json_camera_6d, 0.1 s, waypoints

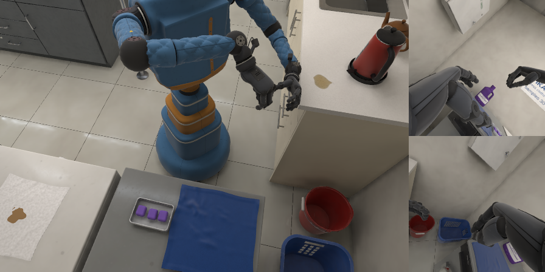R 200 -119 918, 12 63 77, 66 52 -54, 0, tips 15 42 123, 24 52 125, 6 52 125, -13 51 121. L 304 -160 1072, -81 48 -33, -58 -56 59, 84, tips 17 3 124, 28 -97 125, 6 -97 125, -17 -97 121. Camera 1888, -1 -53 -85
{"right": {"position": [0.200, -0.119, 0.918], "rotation": [0.740, -0.572, 0.354, 0.662, 0.524, -0.536], "gripper": 0.000, "thumb": [0.015, 0.042, 0.123], "index": [0.024, 0.052, 0.125], "middle": [0.006, 0.052, 0.125], "ring": [-0.013, 0.051, 0.121]}, "left": {"position": [0.304, -0.160, 1.072], "rotation": [-0.096, -0.673, -0.733, -0.576, -0.563, 0.592], "gripper": 0.084, "thumb": [0.017, 0.003, 0.124], "index": [0.028, -0.097, 0.125], "middle": [0.006, -0.097, 0.125], "ring": [-0.017, -0.097, 0.121]}}

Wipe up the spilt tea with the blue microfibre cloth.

{"right": {"position": [0.200, -0.119, 0.918], "rotation": [0.739, -0.572, 0.355, 0.663, 0.526, -0.534], "gripper": 0.000, "thumb": [0.017, 0.043, 0.123], "index": [0.024, 0.050, 0.125], "middle": [0.006, 0.051, 0.124], "ring": [-0.013, 0.051, 0.121]}, "left": {"position": [0.300, -0.155, 1.059], "rotation": [0.045, -0.706, -0.707, -0.623, -0.573, 0.532], "gripper": 0.086, "thumb": [0.016, 0.005, 0.124], "index": [0.028, -0.098, 0.125], "middle": [0.006, -0.099, 0.125], "ring": [-0.017, -0.099, 0.121]}}
